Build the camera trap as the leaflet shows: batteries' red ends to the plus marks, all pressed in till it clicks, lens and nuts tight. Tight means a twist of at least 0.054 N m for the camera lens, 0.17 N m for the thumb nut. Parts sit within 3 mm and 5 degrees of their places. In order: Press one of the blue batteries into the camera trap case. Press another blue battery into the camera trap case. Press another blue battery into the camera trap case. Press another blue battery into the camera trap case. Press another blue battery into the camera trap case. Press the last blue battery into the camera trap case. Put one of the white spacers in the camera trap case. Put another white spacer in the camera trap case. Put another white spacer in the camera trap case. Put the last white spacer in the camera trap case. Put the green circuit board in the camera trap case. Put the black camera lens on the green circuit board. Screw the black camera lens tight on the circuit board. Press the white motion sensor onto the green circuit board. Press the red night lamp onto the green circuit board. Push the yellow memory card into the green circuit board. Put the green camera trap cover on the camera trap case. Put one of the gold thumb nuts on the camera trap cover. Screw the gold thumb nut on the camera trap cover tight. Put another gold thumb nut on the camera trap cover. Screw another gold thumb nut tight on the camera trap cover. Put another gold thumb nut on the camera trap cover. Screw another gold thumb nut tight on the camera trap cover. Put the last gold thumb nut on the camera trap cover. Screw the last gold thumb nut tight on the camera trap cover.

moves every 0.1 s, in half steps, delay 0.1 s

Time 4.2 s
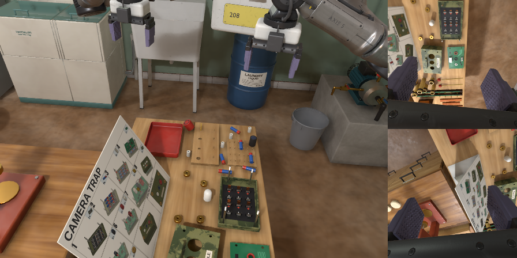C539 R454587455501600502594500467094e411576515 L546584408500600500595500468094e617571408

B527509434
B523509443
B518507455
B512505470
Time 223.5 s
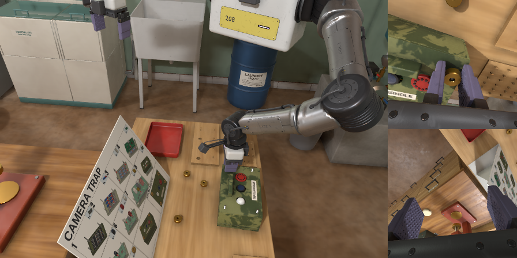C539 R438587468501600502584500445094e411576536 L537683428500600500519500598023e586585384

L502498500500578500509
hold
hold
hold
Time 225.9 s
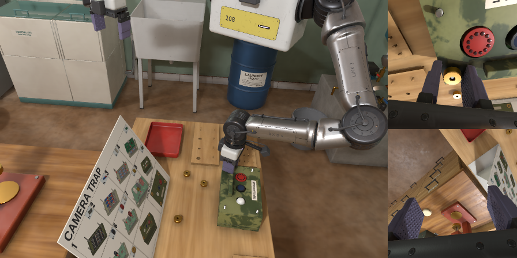C539 R438587468501600502584500445094e411576536 L536683421500600501476500403032e611615397

L500500500500374500500
L500500502500374500500e516538532
L500500502500374500500
L500500502500374500500
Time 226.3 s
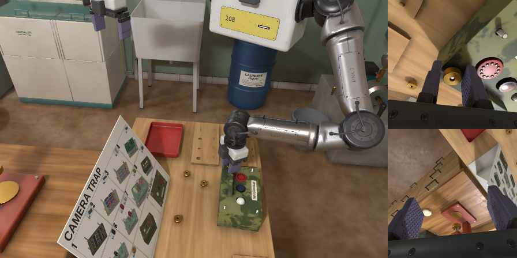C539 R438587468501600502584500445094e411576536 L539683422500600500551501414032e614622403

L500500502500374500476
L500500500500376500500e511538542
L500500500500384500468
L500500500500424500500
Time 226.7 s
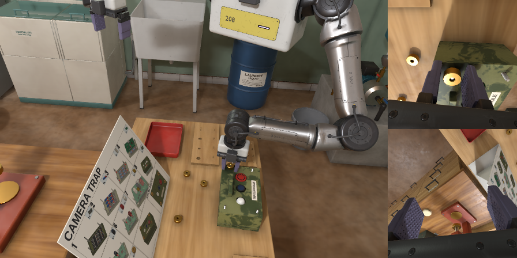C539 R438587468501600502584500445094e411576536 L540683424499600500600501495025e618632413

L500500500500468500500
hold
L500500500500510500500
L500500500500550500500
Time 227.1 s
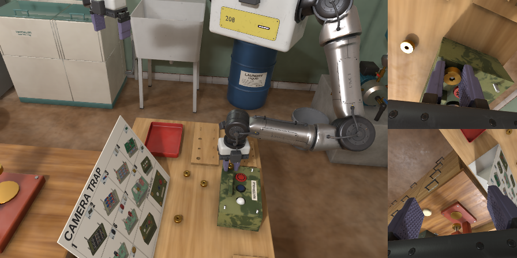C539 R438587468501600502584500445094e411576536 L540683425499600500600501507024e618633415

L500500500500592500500
L500500500500616500500e489458454
L500500500500620500500
L500500500500622500500
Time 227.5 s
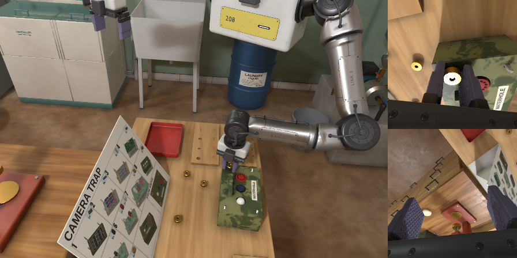C539 R438587468501600502583500445094e411576536 L540683422500600500579501439024e616626407

L498502500500620500500
L498500500500622500500e480460461
L498500500500622500500
L498502502500622500500
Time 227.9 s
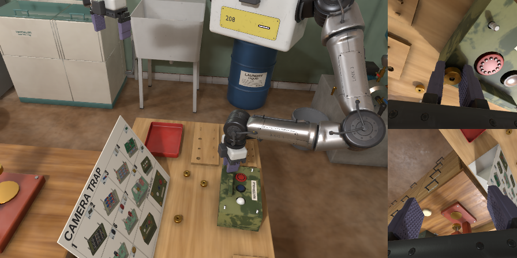C539 R438588468501600502584500445094e411576536 L537683421500600501505501400024e612618399

L498502502500620500500
L498502504500622500500e475462471
L498502504500622500500
L498502504500622500500
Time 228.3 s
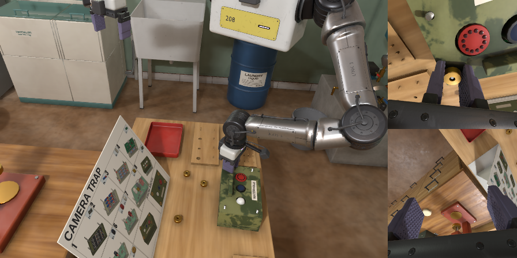C539 R438587468501600502584500445094e411576536 L535683421501600500436501423024e609612395

L500502504500620500500
L500502504500620500500e471458476
L500502504500622500500
L500502504500622500500
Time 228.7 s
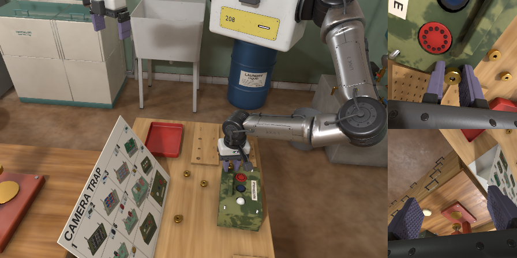C539 R438587468501600502583500445094e411576536 L533683424500600500400500498024e604604390

L500502504500622500500
L500502504500622500500
L500502504500618500500
L500502502500604500500
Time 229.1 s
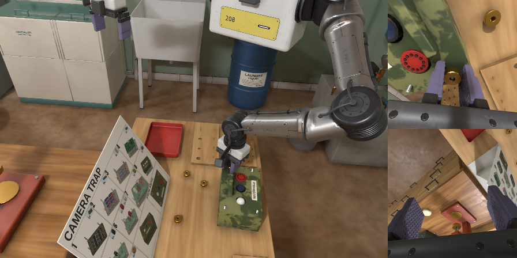C539 R438587468501600502584500445094e411576536 L534683427500600499441500581024e595594386

L500502502500590500500
L500502502500582500500e476478495
L500502500500576500500e488490499
L500502500500550500500
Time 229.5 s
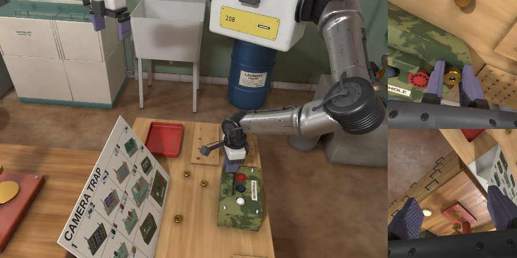C539 R438587468501600502584500445094e411576536 L536683428500600499496500600024e590589385

hold
hold
hold
L500502500500542500500
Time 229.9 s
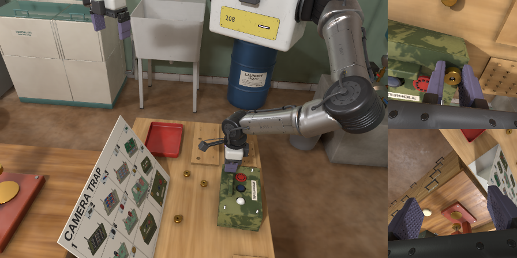C539 R438587468501600502584500445094e411576537 L537683428500600500505500600023e590589385

L498502502500578500500
L498502502500564500500
hold
hold
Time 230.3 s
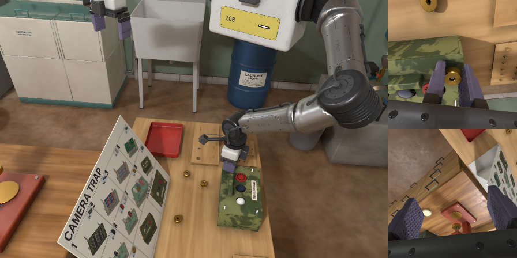C539 R438587468501600502584500445094e411576537 L538683427500600500540500591023e586585384

L498502500500504500500
hold
hold
L498502500500502500514
L500502502500502500510
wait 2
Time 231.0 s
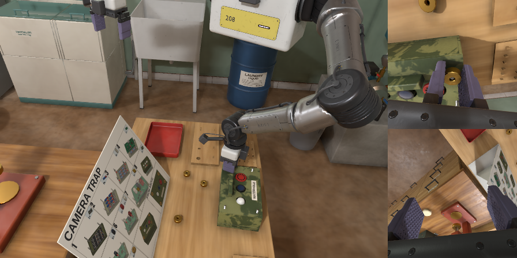C539 R438587468501600502584500445094e411576537 L538683427500600500541500591023e586585384

hold
hold
hold
hold
L498474498
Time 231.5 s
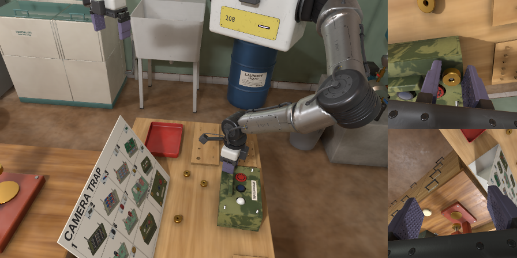C539 R438587468501600502584500445094e411576537 L538684428500600500542500591033e585585384

L495454495500496500506
L482454482500478500500
L466476468500456500500
L446496449500432500500
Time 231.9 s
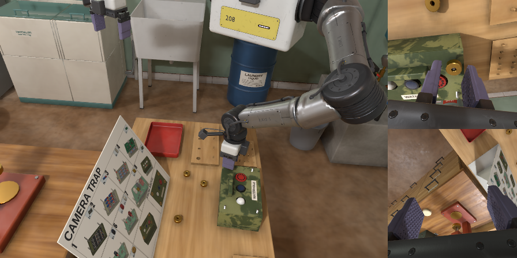C539 R438587468501600502584500445094e411576537 L535676426500600500533500595036e586580383

L433510438500416500500
L426516427500406500500
L425518422500406500500
L426516425500406500500
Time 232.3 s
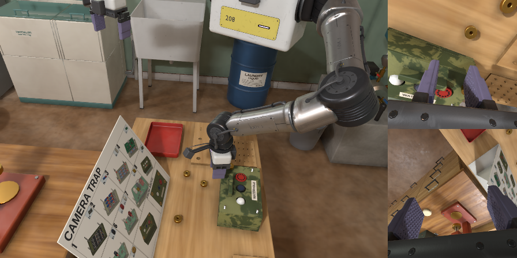C539 R438587468501600502584500445094e411576536 L520678413500600500474500596039e583586385

L428516427498404500500
L426514427498406500500
L424516426498406502500
L428516429498410502500e440528531
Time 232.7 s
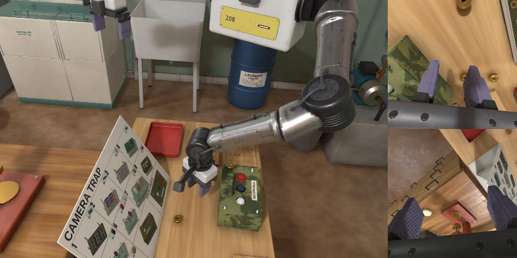C539 R438587468501600502584500445094e411576536 L503681396501600500419501559039e573593390

L441518439498418500500e440524533
L460522461498444500500
L480526481500472502500
L495520495
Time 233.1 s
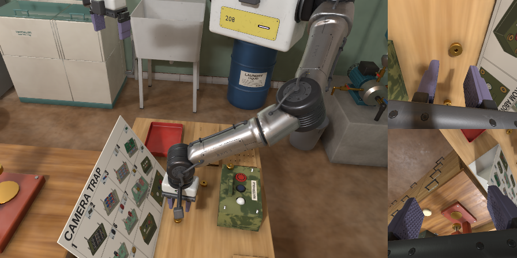C539 R438587468501600502584500445094e411576536 L492685384501600500401501515039e565597395

L500508500498500500500
hold
hold
L500528500500500500500
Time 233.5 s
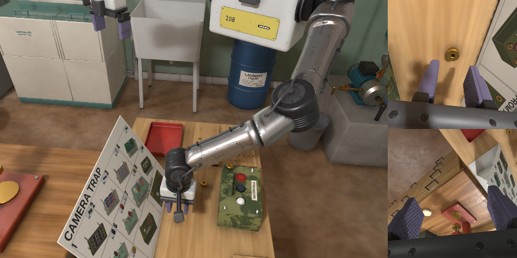C539 R438587468501600502584500445094e411576536 L491687384501600500401501512039e564599397

L500552500
L500562504
L498548504
L500538502
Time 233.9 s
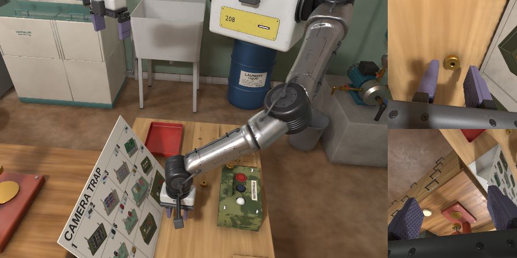C539 R438587468501600502584500445094e411576536 L491696384501600500401501512039e560606402

L500530502
hold
L500506502
hold
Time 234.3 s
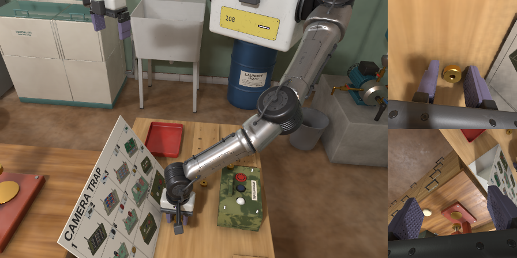C539 R438587468501600502584500445094e411576536 L491701385501600500401501512039e558609405

L500500498500500500479
hold
hold
hold
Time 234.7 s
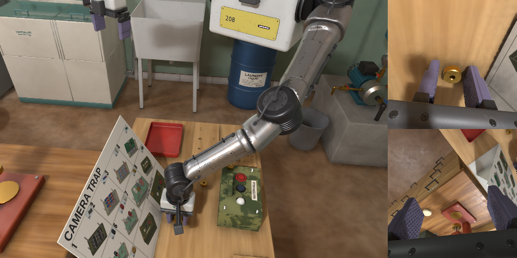C539 R438587468501600502584500445094e411576536 L491701384500600500401500512029e558609405

hold
hold
L500500500500500500492
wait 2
L498474502
L498446502e519458462
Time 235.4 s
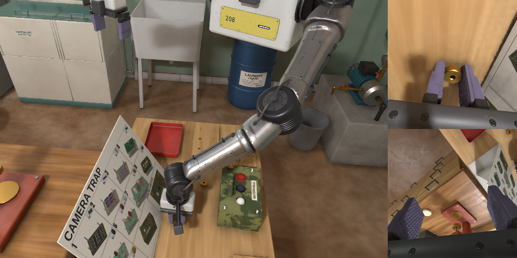C539 R438587468501600502584500445094e411576536 L491701385501600500401500512024e559608404

L502418496500494500500e528440449
L508410497500486500500
L515422506500474500500
L524444517502462500500
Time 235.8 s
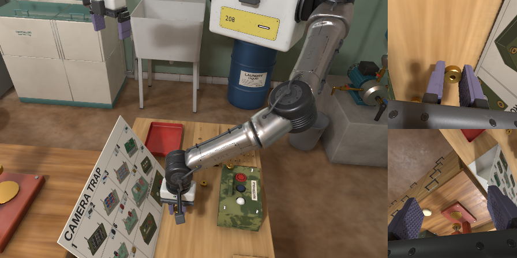C539 R438587468501600502583500445094e411576536 L491685384500600499400500506024e566596394

L541460527502438500500
L554468533500418500500e560476469
L562482538500406498500e563484475
L564494540502402498500e560498483
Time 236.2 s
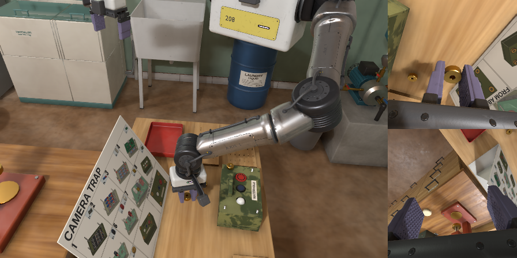C539 R438587468501600502584500445094e411576536 L501677388500600499408500460024e578592388

L561500542502400500500e564508490
L563498542500400500500e563510492
L563496542500400500500e565510494
L563496542502400500500
